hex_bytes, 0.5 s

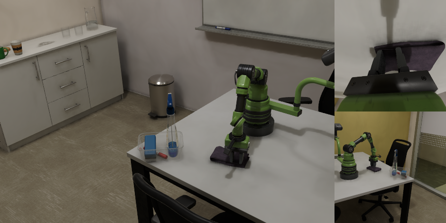R 242 927 1332, 0 100 0, -93 0 36, 28. Camera 960, -3 46 89, 100 6 0

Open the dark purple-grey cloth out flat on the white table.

8038008358017FA80CB4D
